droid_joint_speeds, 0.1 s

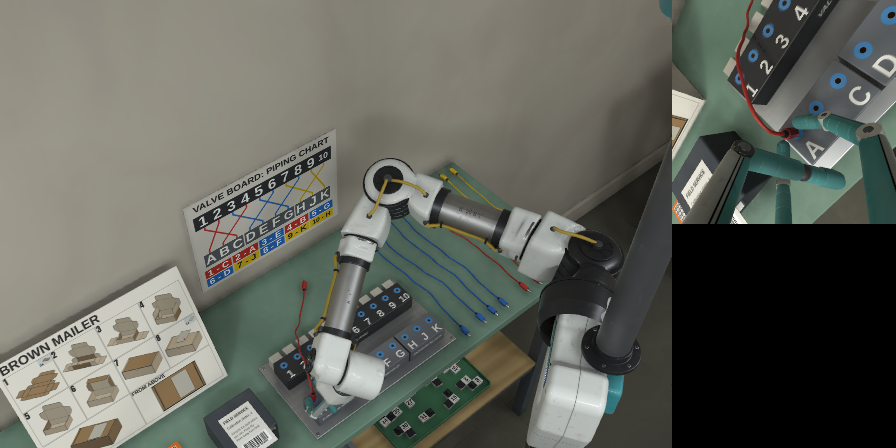R joints 96 14 -116 106 -119 83 127, 501 -30 81, 45 -25 -86, -76 39 -51, 47, tips 0 54 154, 16 8 200, -16 8 200. Torso joints 403. Base. Camera 153 752 1565, 23 -63 -74, -95 -32 -2

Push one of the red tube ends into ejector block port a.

[-0.02, 0.16, 0.05, -0.19, 0.31, -0.24, -0.42, 0.73, 0.000, 0.000, 0.000, 0.000, 0.000, 0.000, 0.000, 0.000, 0.000, 0.018, 0.000, 0.000, 0.00]
